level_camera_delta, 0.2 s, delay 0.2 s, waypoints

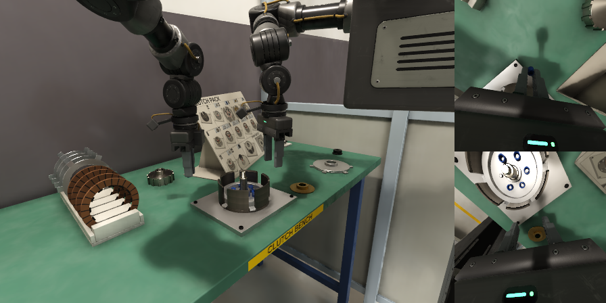R 116 219 632, 0 100 0, -31 0 95, 48. L -113 240 621, 0 100 1, 16 -1 99, 12. Base. Camera 328, -1 29 96, 100 4 0

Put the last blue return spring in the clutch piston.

R579533530500533499500 L554479453499535499488 B500500500
